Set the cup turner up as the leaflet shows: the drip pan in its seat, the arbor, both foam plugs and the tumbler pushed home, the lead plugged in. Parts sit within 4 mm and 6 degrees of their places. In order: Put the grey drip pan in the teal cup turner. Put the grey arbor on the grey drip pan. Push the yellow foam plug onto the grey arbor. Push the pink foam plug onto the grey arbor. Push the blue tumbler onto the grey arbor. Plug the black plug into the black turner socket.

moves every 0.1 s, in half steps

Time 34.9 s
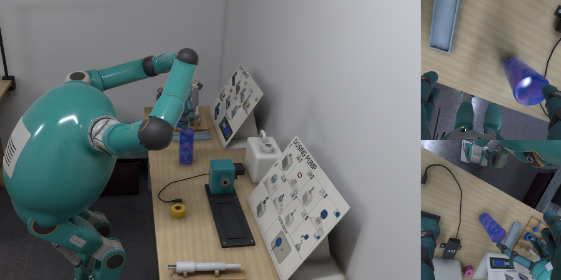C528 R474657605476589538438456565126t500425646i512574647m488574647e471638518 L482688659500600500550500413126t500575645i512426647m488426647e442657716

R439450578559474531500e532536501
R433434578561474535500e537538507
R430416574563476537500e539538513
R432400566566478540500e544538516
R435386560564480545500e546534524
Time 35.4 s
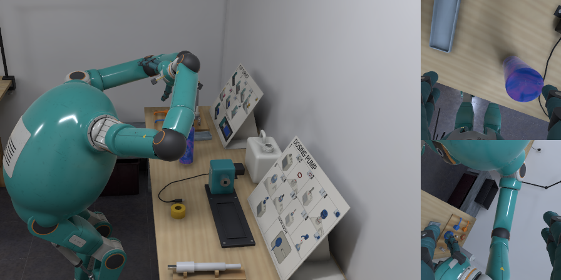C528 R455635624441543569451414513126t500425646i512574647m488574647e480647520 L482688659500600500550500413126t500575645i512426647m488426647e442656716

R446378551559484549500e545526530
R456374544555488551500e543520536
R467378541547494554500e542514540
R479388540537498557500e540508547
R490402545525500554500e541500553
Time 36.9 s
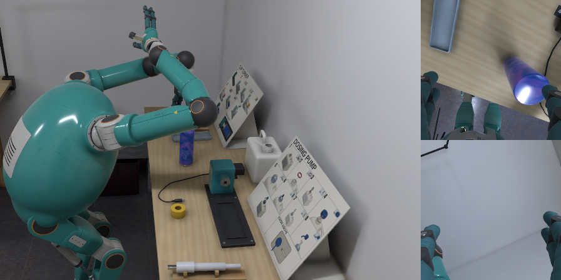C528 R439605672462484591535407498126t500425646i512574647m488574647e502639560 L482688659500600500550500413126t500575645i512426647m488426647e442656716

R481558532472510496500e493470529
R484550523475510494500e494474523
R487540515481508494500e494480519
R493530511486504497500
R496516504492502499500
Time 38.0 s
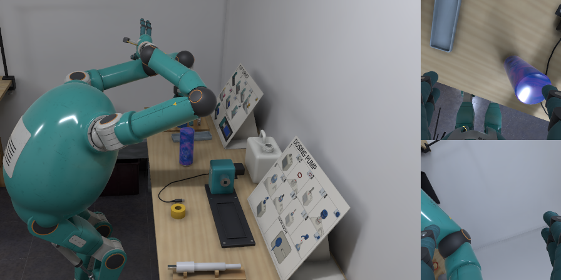C528 R435617677468503595532406514126t500425646i512574647m488574647e501633566 L480687661500600500550500413126t500575645i512426647m488426647e441655719

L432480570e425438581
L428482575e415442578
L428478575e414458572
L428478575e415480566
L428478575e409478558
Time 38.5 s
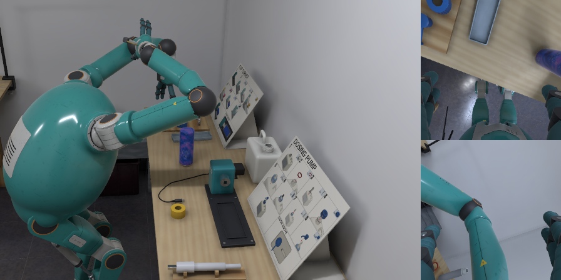C528 R435617677468503595532406514126t500425646i512574647m488574647e501633566 L461682681501600500550500413126t500575645i512426647m488426647e418642739

L428476577e404480553
L428476577e404490547
L428480575e405502542
L430478574e403504535
L428478575
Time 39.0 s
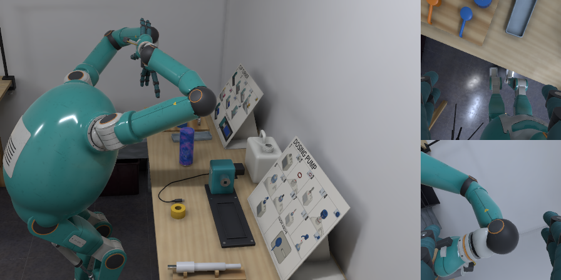C528 R435617677468503595532406514126t500425646i512574647m488574647e501633566 L442676701501600500550499413126t500575645i512426647m488426647e391640752

L426480573
L426478573
L428480573
L428478573
L428480575
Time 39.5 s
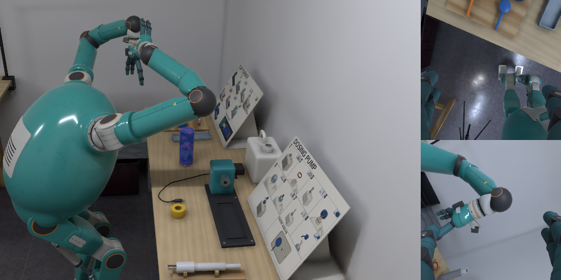C528 R435617677468503595532406514126t500425646i512574647m488574647e501633566 L422670721500600500550499413126t500575645i512426647m488426647e363643755

L434482570
L456488546
L480494520
L491496511e486494495
L493498509e485492493
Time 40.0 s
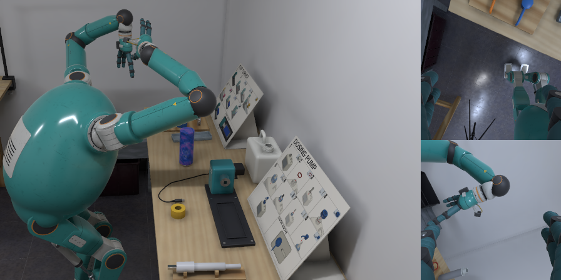C528 R435617677468503595532406514126t500425646i512574647m488574647e501633566 L411667732500600500550500413126t500575645i512426647m488426647e349644753

L493498509e487494493
L493498511e490498495
L493498511e490500495
L495500507e490502497
L496500502
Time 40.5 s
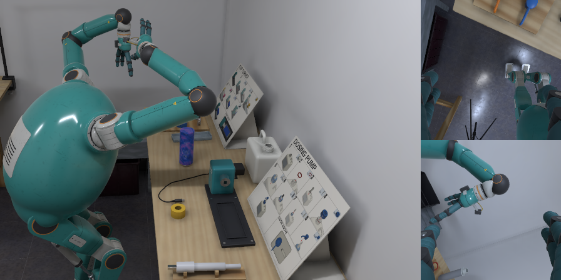C528 R435617677468503595532406514126t500425646i512574647m488574647e501632566 L410667734500600500550500413126t500575645i512426647m488426647e346644752

hold
hold
hold
hold
R508516505492500495500t500508500i500492500m500492500
R519534510481498490500t500512500i500488500m500488500
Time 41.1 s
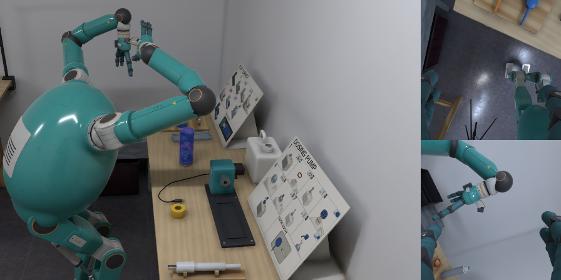C528 R436619678468508595530406518122t500429646i512569647m488569647e500632566 L409667735500600500550500413126t500575645i512426647m488426647e346644752

R529552515475496486500t500511500i500489500m500489500
R536566521471494485500t500509499i500490499m500490499
R540576525467494485500t500507500i500489500m500489500
R542582524467494485500t500506500i500489500m500489500
R546584524466494483500t500506500i500489500m500489500
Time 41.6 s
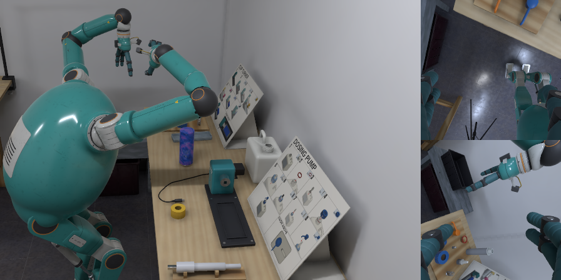C528 R447639684467539586516412545091t500443646i512552647m488552647e502634569 L409667735500600500550500413126t500575645i512426647m488426647e346644752

R548586524466494481500t500507500i500496500m500496500
R548586522466496483500t500507500i500496500m500496500e509514537
R550588522468496483500t500501500i500499500m500499500e505510538
R550586522468494483500t500504501i500492500m500492500
R550586522466494483500t500501500i500499500m500499500
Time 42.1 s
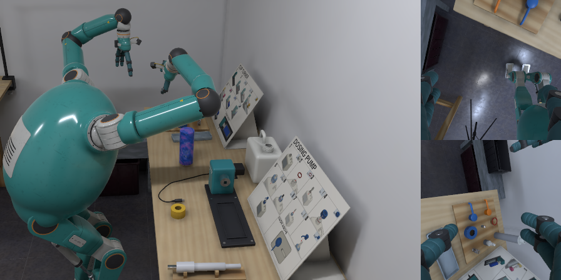C528 R460664689471567568499429570077t500449646i512544647m488544647e505639580 L409667734500600500550500413126t500575645i512426647m488426647e346644752

R550586524466496483500t500503500i500498500m500498500
R550588524466496483500t500514499i500492500m500492500
R550588524468496483500t500502500i500502500m500502500e493506557
R552588523468496483500i500503500m500503500
R550584522468496481500t500495500 L500500500
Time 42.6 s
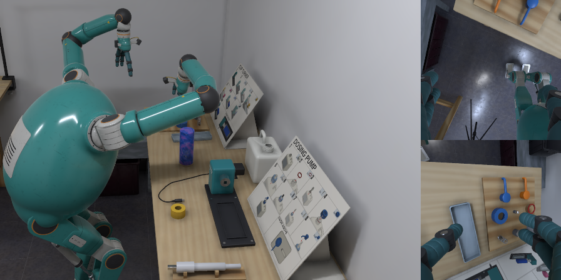C528 R474688695480588542486455588073t500454646i512544647m488544647e504643596 L409667734500600500550500413126t500575645i512426647m488426647e346644752

R550586520466496481500
R548584520466494483500
R548582518468494483500
R544580516468496483500e472520573
R540576517468496483500e466522573
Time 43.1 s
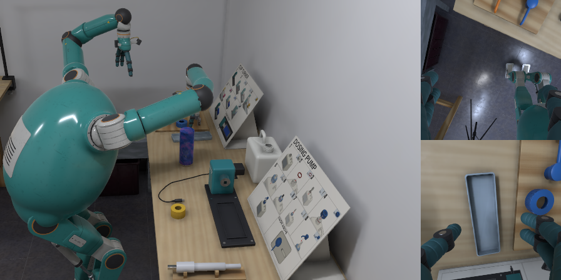C528 R487711699494599512477487596075t500453646i512546647m488546647e499649615 L409666734500600500550500413126t500575645i512426647m488426647e346644752

R529560513475496484500e467518561
R517546507481496488500
R508520503491498493500
hold
hold
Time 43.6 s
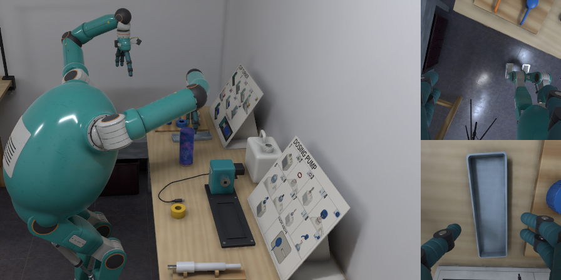C528 R491719700500600500474500597075t500453646i512546647m488546647e494653625 L409667734500600500550500413126t500575645i512426647m488426647e346644752

hold
R500524500
R498546498
R498554498498498502500
R498546500
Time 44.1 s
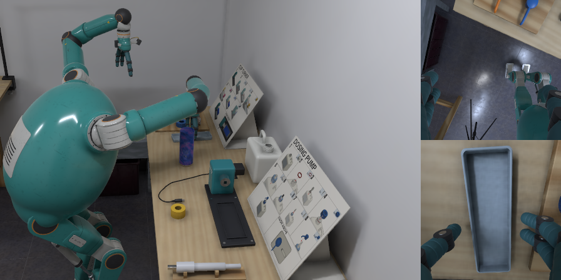C528 R491727700500600500474500596075t500453646i512546647m488546647e494657626 L409667734500600500550500413126t500575645i512426647m488426647e346644752

R498528500500500500500
hold
hold
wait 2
Rt500508500i500492500m500492500
Rt500512500i500488500m500488500
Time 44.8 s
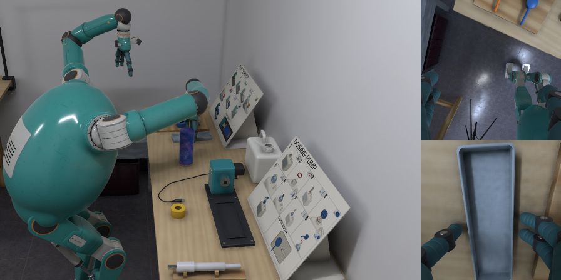C528 R491730700500600500474500597068t500457646i512542647m488542647e494659626 L409667735500600500550500413126t500575645i512426647m488426647e346644752

Ri500488500m500488500
Rt500511500i500488500m500488500
Rt500504499i500497499m500497499
Rt500514497i500491498m500491498
Rt500524493i500483496m500483496
Rt500529491i500479495m500479495
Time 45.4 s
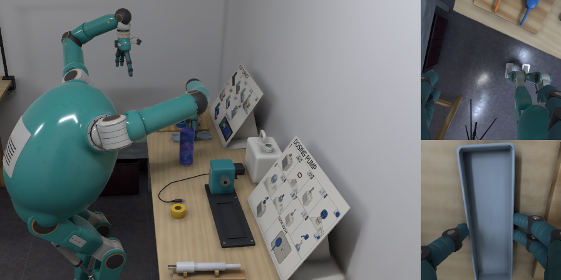C528 R491730700500600500474500597051t500465646i512534647m488534647e494659626 L409667735500600500550500413126t500575645i512426647m488426647e346644752

R504490498500502500500t500527491
R507470491500508500500t500529491i500476494m500476494
R518452476500516500500e512466475
R530446457500526500500e520458456
R543444442500534500500e525458442
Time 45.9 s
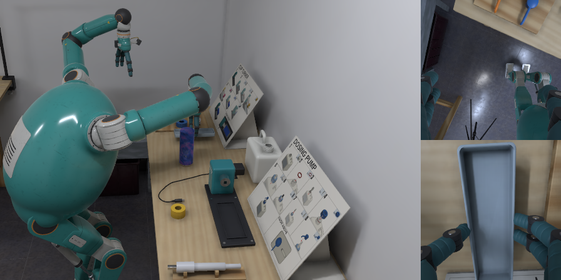C528 R495721695500600500485500599050t500466645i512534646m488534646e497653620 L409667735500600500550500413126t500575645i512426647m488426647e346644752

R549440435500536500500
R548446431498534502500
R546440432500534502500
R546444430500534500500
R546446428498534500500e510466431
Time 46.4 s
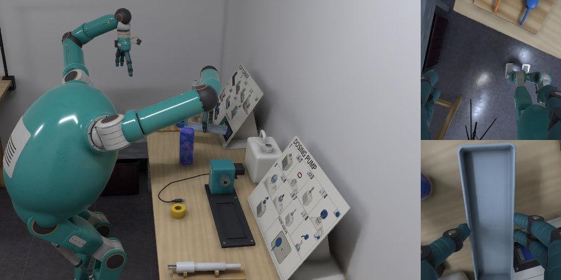C528 R507706676500600501518499598050t500466645i512534646m488534646e503644601 L409667735500600500550500413126t500575645i512426647m488426647e346644752

R546448426498534500500e506468433
R548448426500534500500e504472431
R547452422498534500500e502480432
R545448422498534500500e498480434
R540454428500532500500e495484440
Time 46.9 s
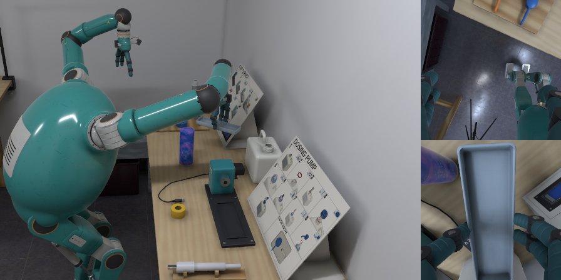C528 R520692655500600500549500587050t500466645i512534646m488534646e504637582 L409667734500600500550500413126t500575645i512426647m488426647e346643752

R535460437500528500500e494486450
R524472454498520500500
R510486481
hold
R500500502500500500500
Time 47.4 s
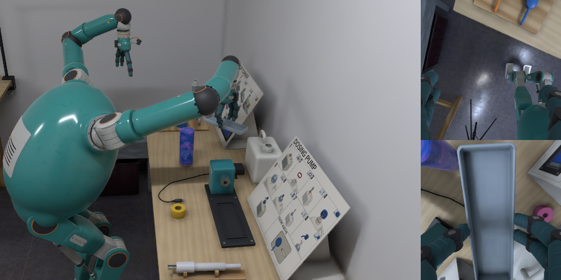C528 R525686646500600500561500579050t500466645i512534646m488534646e503635575 L409667734500600500550500413126t500575645i512426647m488426647e346644752

hold
B499498496
B497494484
B494488466
B491482450
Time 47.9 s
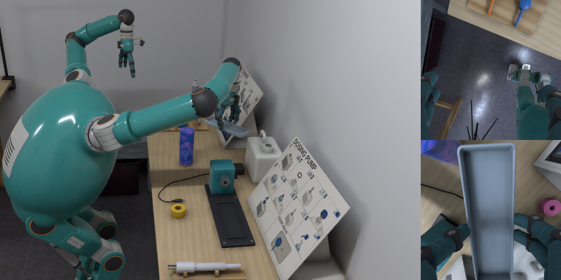C528 R526686636500600500565500576050t500466645i512534646m488534646e501635566 L415667731500600500546500411126t500575645i512426647m488426647e353644751

B489478440
B488476435
B488477435
B489479440
B491482451
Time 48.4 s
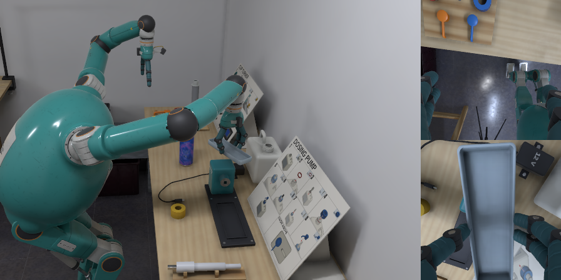C528 R527686588500600500581500559050t500466645i512534646m488534646e485635526 L440667705500600500524500403126t500575645i512426647m488426647e384644740

B494488466
B497494483
hold
hold
hold
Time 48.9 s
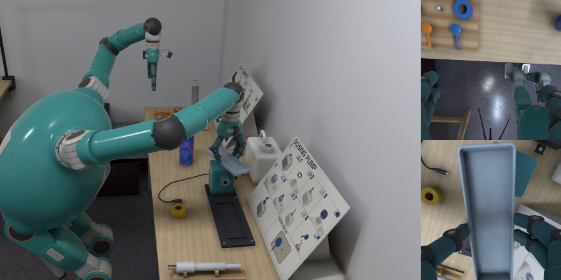C528 R524686575500600500584500554050t500466645i512534646m488534646e480635515 L446667698500600500517500402126t500575645i512426647m488426647e393644736

hold
hold
hold
hold
R510514469500506500500
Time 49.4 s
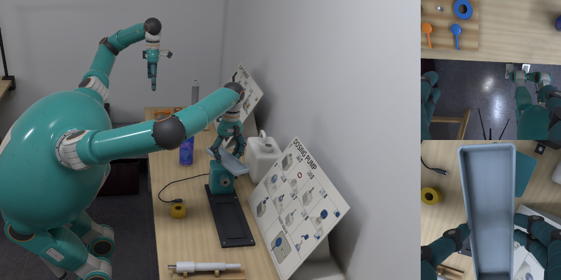C528 R525686574500600500584500554050t500466645i512534646m488534646e480635516 L446667698500600500517500402126t500575645i512426647m488426647e392644736

R521530437500512500500
R526546417500518500500
R526556415500524500500
R521566422500530500500e483524455
R514578431500534500500e486524460
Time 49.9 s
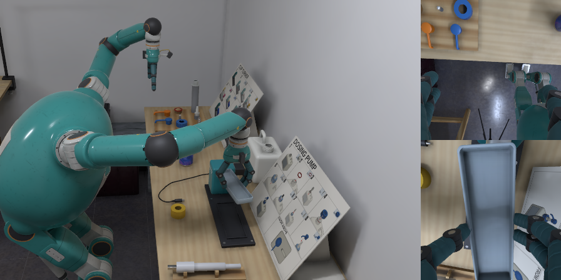C528 R531701553500600500594500534050t500466645i512534646m488534646e476642504 L446667698500600500517500402126t500575645i512426647m488426647e392644736

R504590456500530500500e494528472
R495598480500524500500e501530484
R493588494500516500500
R498564501500508500500
R500538500
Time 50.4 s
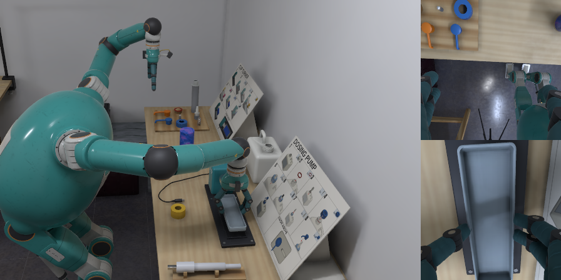C528 R531723549499600500598501518050t500466645i512534647m488534646e476649499 L446667698500600500517500402126t500575645i512426647m488426647e392643736

hold
hold
hold
hold
R499508498501502493500
R496516495501502488500
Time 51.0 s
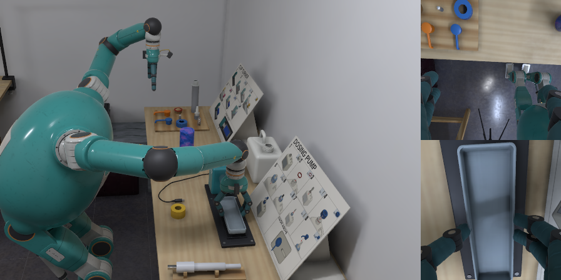C528 R531724549503600501598497517050t500466645i512534647m488534646e476650499 L446667698500600500517500402126t500575645i512426647m488426647e392643736

R496520495500500491500
R497518499
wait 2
Rt500521494i500482496m500482496
R501500502t500507499i500494499m500494499
Rt500499500i500501500m500501500
R501496502t500498500i500502500m500502500
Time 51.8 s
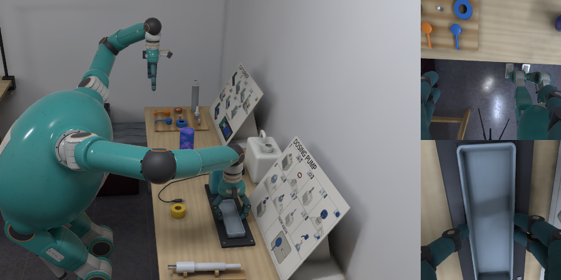C528 R530727548505600501598495517052t500465645i512535647m488535647e475651497 L446667698500600500517500402126t500575645i512426647m488426647e392643736

R500484500t500497500i500503500m500503500
R501470497500498500500t500497500i500504500m500504500
R497466488500486500500t500492500i500507500m500507500
R492470477498474501500t500493500
R486470465498466501500
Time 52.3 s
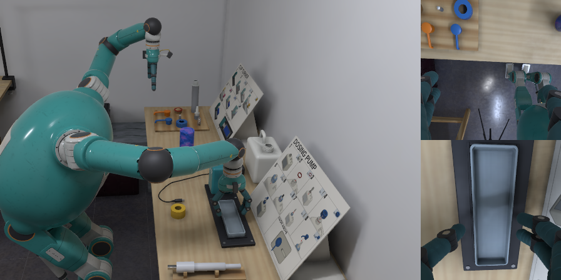C528 R529720546505600501596495527067t500457645i512542647m488542647e473649495 L446667698500600500517500402126t500575645i512426647m488426647e392643736

R482468456498464501500t500499500
R481470449499464503500
R479474446499462503500
R480476443500462500500e460492466
R477480442498462501500e459492468
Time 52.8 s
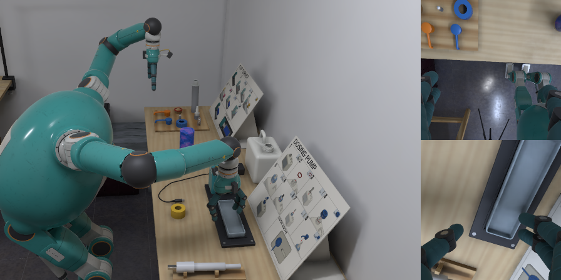C528 R524712532504600502581496558069t500456645i512543647m488543647e463647485 L446667698500600500517500402126t500575645i512426647m488426647e392644736

R477480442498462501500
R478482439499462503500
R478486438499462503500
R478490438498462501500
R478492438498462501500
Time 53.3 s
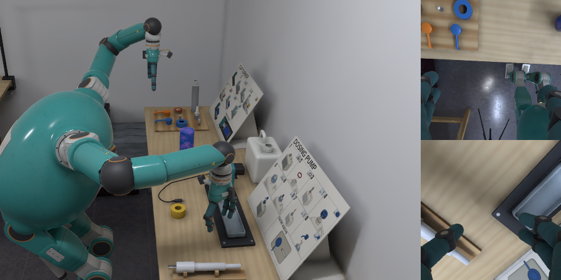C528 R518708516503600502555497583069t500456645i512543647m488543647e452648477 L446667698500600500517500402126t500575645i512426647m488426647e393644736

R479494437498462501500
R479498437498462501500
R479500435498462501500
R479504437498462501500
R480508439498462501500
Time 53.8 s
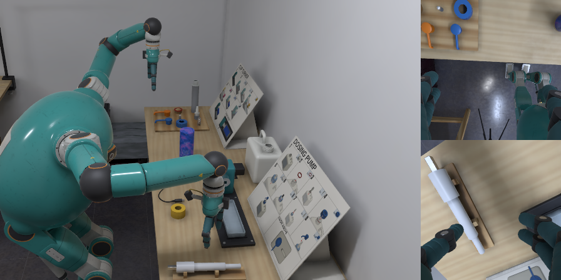C528 R512708499502600501523498597069t500456645i512543647m488543647e441649471 L446667698500600500517500402126t500575645i512426647m488426647e393644736

R481512440499462503500
R482514447499464503500
R489518461498470501500
R493520475498476501500
R497512488
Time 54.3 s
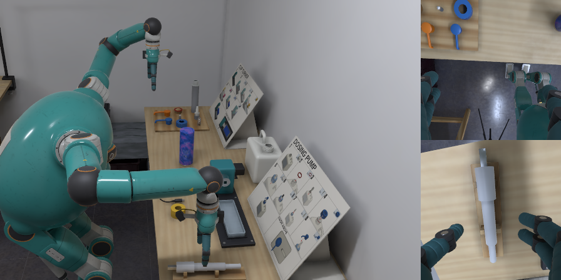C528 R508712486500600501492499600069t500456645i512543647m488543647e435650469 L446667698500600500517500402126t500575645i512426647m488426647e393644736

R499504498500496500500
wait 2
R500500500
hold
R500508500t500509500i500492500m500492500
R500524500t500512500i500488500m500488500
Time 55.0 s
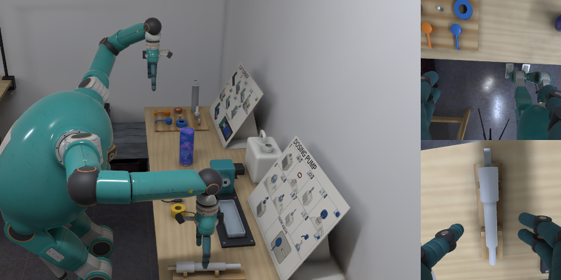C528 R508713486500600501491499600067t500458645i512542647m488542647e435650469 L446667698500600500517500402126t500575645i512426647m488426647e393644735

R500536500t500511500i500488500m500488500
R500540500t500507499i500495499m500495499
R499538498t500502500i500498500m500498500
R500536500t500508499i500494499m500494499
R500526500t500515497i500487498m500487498
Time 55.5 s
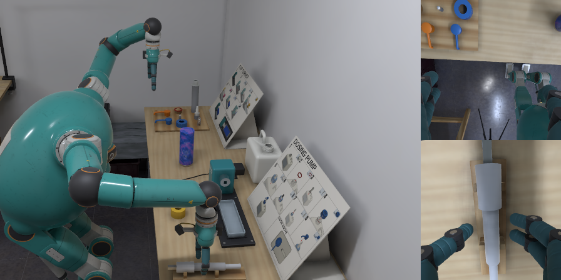C528 R508723486500600501491499600043t500470645i512531646m488531646e436651469 L446667698500600500517500402126t500575645i512426647m488426647e393644735

R500512500t500503500i500498500m500498500
Rt500494501i500503501m500503501
hold
hold
Rt500509500i500491500m500491500
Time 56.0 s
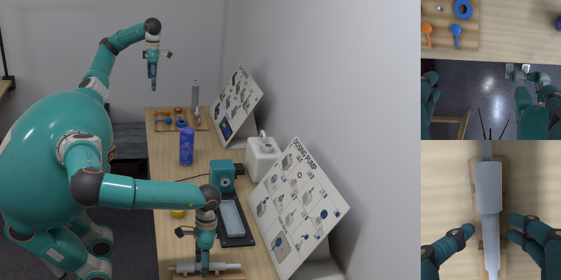C528 R508725486500600501491499600042t500470645i512529647m488529647e437651469 L446667698500600500517500402126t500575645i512426647m488426647e393644735

Rt500511500i500488500m500488500
Rt500511500i500488500m500488500
Rt500511500i500488500m500488500
Rt500506498i500495498m500495498
Rt500515493i500489495m500489495
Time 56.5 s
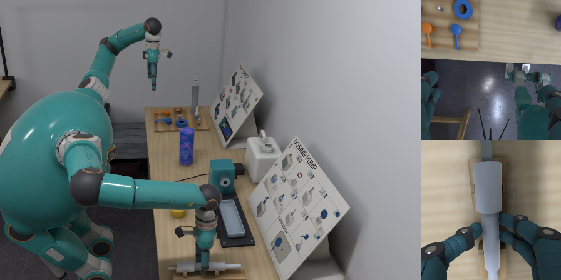C528 R508724486500600501491499600018t500482646i512517647m488517647e437651469 L446667698500600500517500402126t500575645i512426647m488426647e393644735

Rt500524487i500482491m500482491
Rt500525487i500481492m500481492
R500488500500502500500t500525487i500480492m500480492
R501466502500506500500
R508460518500514500500
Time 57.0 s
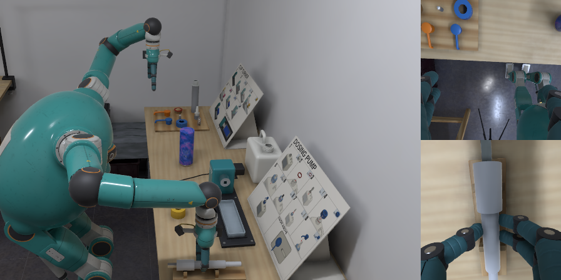C528 R508721486500600501493499600015t500483644i512516646m488516646e436651469 L446667698500600500517500402126t500575645i512426647m488426647e393644735

R518468543500526500500
R526480561500534500500
R531486567500536500500
R531486572500536500500e549490524
R531486572500536500500
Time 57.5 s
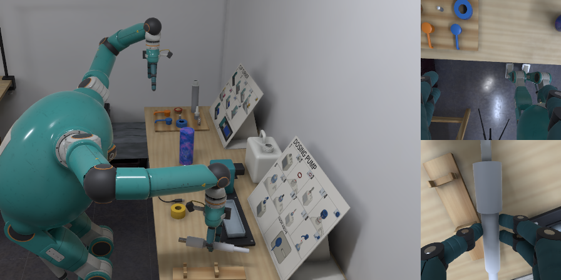C528 R515716501500600501522499598015t500483644i512516646m488516646e446650473 L446667698500600500517500402126t500575645i512426647m488426647e393644736

R531488572500538500500
R528492569500538500500
R529490566502536499500
R527492562502536499500
R523494560500536500500
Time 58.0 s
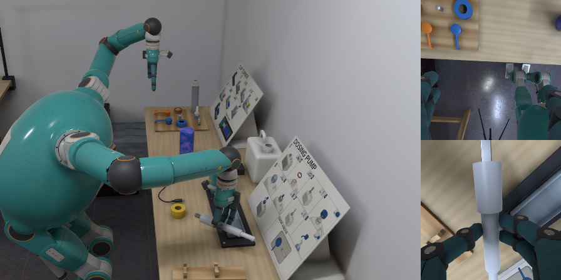C528 R522713520500600501554499584015t500483644i512516646m488516646e458648481 L446667698500600500517500402126t500575645i512426647m488426647e392643736

R523494558500538500500e538490535
R521494554500538500500e534488535
R519494551500536500500
R518496549500536500500
R515498546502536499500
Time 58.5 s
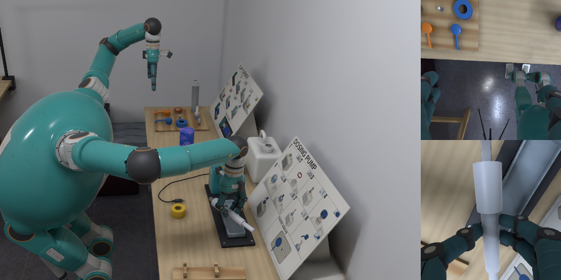C528 R528711534500600500579500561015t500483644i512516646m488516646e468646490 L446667698500600500517500402126t500575645i512426647m488426647e393644736

R511500543502538499500
R509502542500538500500
R506502541500536500500
R503502540500536500500
R501500539500532500500
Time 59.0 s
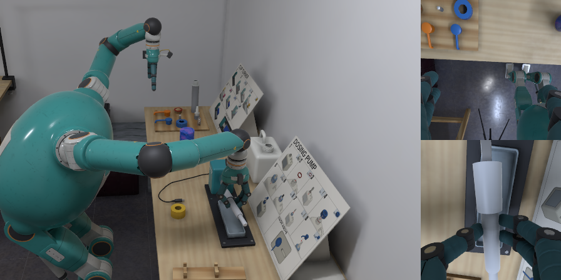C528 R530712546500600500595500530015t500483644i512516646m488516646e474646497 L446667698500600500517500402126t500575645i512426647m488426647e393644736

R496500539500524500500e513490523
R495500531500514500500
R496500515
hold
R502500499
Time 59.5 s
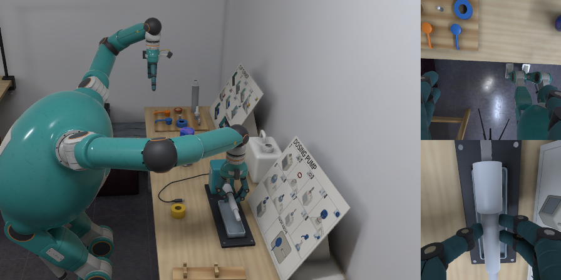C528 R530712552500600500598500518015t500483644i512516646m488516646e476645501 L446667698500600500517500402126t500575645i512426647m488426647e393644736

hold
hold
R499500507503500501500
R500502513
R500502515503502501500
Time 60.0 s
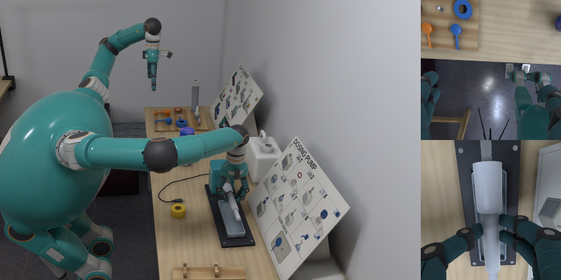C528 R530712553500600501598500518015t500483644i512516646m488516646e476645501 L446667698500600500517500402126t500575645i512426647m488426647e393644736

R498500514
R498498510500500500500
hold
hold
hold
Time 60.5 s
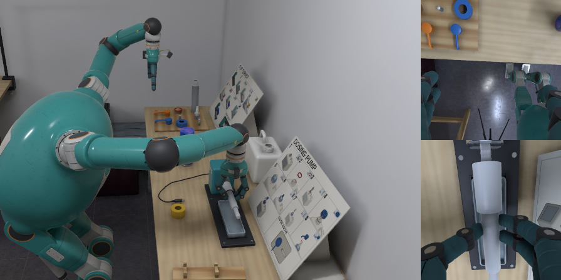C528 R529712555500600502598500518015t500483644i512516646m488516646e477645502 L446667698500600500517500402126t500575645i512426647m488426647e393644736

R497500512
R496500524500502500500
R496500529
R496500524
R498500514
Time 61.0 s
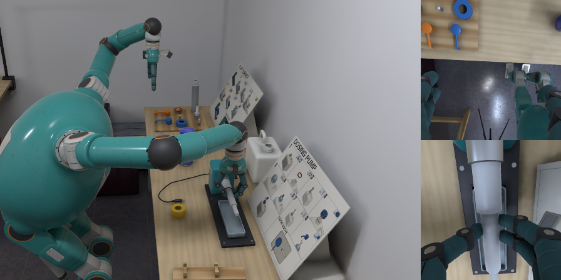C528 R529712560500600501599500517015t500483644i512516646m488516646e478645505 L446667697500600500517500402126t500575645i512426647m488426647e393644735

hold
R501500502
R502498495
hold
R501500497
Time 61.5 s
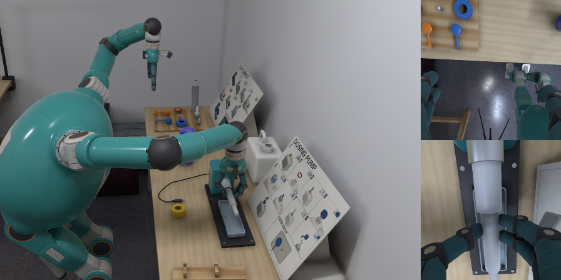C528 R529712559500600502598500517015t500483644i512516646m488516646e478645504 L446667698500600500517500402126t500575645i512426647m488426647e392644736

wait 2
Rt500519491i500485494m500485494
R501494497t500507498i500495499m500495499
R501478497t500499500i500501500m500501500
R498460496497500499500t500498500i500502500m500502500
R477450493490500498500t500497500i500504500m500503500e487470500
R453456489480500496500t500490500i500510500m500510500e483464497
